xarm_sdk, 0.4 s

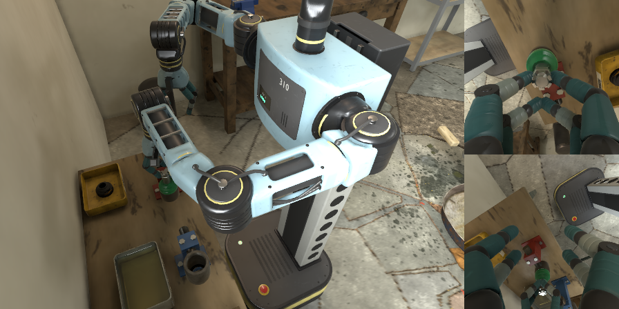R 310 -238 226, 0 1 -100, -87 50 1, 56, tips 19 -36 131, 19 36 131, -19 37 131, -19 -36 131. L 404 -75 152, -1 0 -100, 93 -36 -1, 17, tips 20 17 130, 19 -16 130, -19 -5 126, -19 5 126. Base. Camera 457 494 778, -28 -63 -72, -91 41 0
right.set_servo_cartesian([309.7, -238.2, 225.6, 179.7, 0.1, -119.8])
right.set_gripper_position(424)
right.move_thumb(18.7, -36.1, 131.4)
right.move_index(18.6, 35.8, 130.6)
right.move_middle(-18.6, 36.6, 131.0)
right.move_ring(-18.6, -36.2, 131.1)
left.set_servo_cartesian([404.2, -74.5, 152.5, -179.7, 0.1, 68.8])
left.set_gripper_position(129)
left.move_thumb(19.5, 16.7, 129.6)
left.move_index(18.6, -16.4, 130.5)
left.move_middle(-18.6, -4.5, 125.8)
left.move_ring(-18.6, 5.1, 126.1)
base.move(0.0, 0.0, 0.0)

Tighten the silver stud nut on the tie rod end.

right.set_servo_cartesian([308.9, -238.2, 225.9, 179.7, 0.1, -119.8])
right.set_gripper_position(426)
right.move_thumb(18.7, -36.0, 131.4)
right.move_index(18.6, 36.2, 130.6)
right.move_middle(-18.6, 36.2, 130.9)
right.move_ring(-18.6, -35.9, 131.1)
left.set_servo_cartesian([396.4, -69.7, 155.0, -179.8, 0.1, 39.9])
left.set_gripper_position(19)
left.move_thumb(18.9, -10.9, 115.0)
left.move_index(19.6, 24.6, 101.5)
left.move_middle(-18.6, 22.5, 105.7)
left.move_ring(-18.6, -22.0, 106.0)
base.move(-0.1, 0.0, 0.0)
